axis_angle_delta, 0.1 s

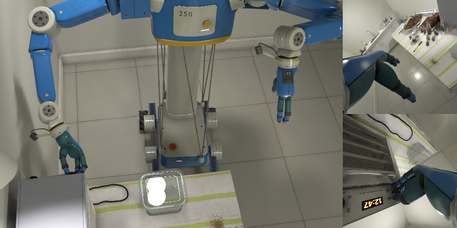R 626 -446 297, 100 7 0, -5 71 -71, 18, tips 14 26 124, 20 58 125, 4 60 125. L 516 228 488, 0 0 -100, -100 0 0, 96, tips 15 12 123, 21 -106 124, 4 -106 125. Base. Camera 1388 -198 1726, -57 6 -82, 7 100 2

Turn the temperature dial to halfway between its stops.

right position: 0.3 0.1 0.2; rotation: -1.00 -0.02 0.00 2.4; gripper: 0.3; thumb: 0.2 1.9 -0.6; index: 0.0 -1.4 -0.5; middle: 0.0 -0.5 -0.2
left position: 0.1 0.1 0.0; rotation: -0.92 0.39 -0.08 0.1
